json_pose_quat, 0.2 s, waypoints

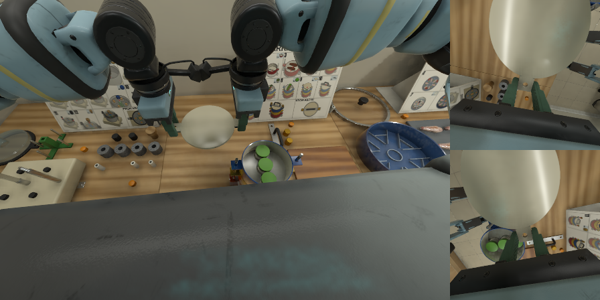R 412 -74 241, 0 0 -100, 100 -2 0, 28. L 413 104 239, 0 0 -100, -100 1 0, 28. Base. Head -6 60. Camera 153 -6 550, 49 -5 -87, -10 -99 0
{"right": {"position": [0.412, -0.074, 0.241], "rotation": [0.002, -0.712, -0.702, 0.001], "gripper": 0.028}, "left": {"position": [0.413, 0.104, 0.239], "rotation": [0.002, 0.704, -0.710, 0.001], "gripper": 0.028}, "base": [0.000, 0.000, 0.000], "head": [-0.101, 1.051]}

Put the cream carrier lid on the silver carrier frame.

{"right": {"position": [0.411, -0.076, 0.241], "gripper": 0.000}, "left": {"position": [0.412, 0.103, 0.239], "rotation": [-0.001, 0.704, -0.710, 0.000], "gripper": 0.018}, "base": [-0.020, -0.032, -0.002], "head": [-0.099, 1.050]}
